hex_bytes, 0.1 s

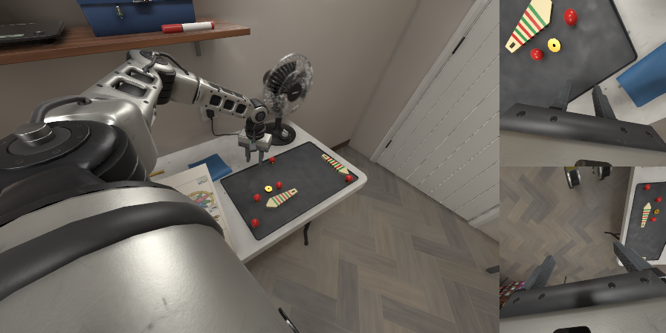R 338 130 57, 0 100 0, -66 0 75, 110. L 18 484 504, 0 100 0, -94 0 33, 38. Base. Head 49 46. Camera 1331, 0 72 70, 100 0 0

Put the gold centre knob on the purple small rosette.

80080080080080080000089574183E7F981183AA76800800800800800
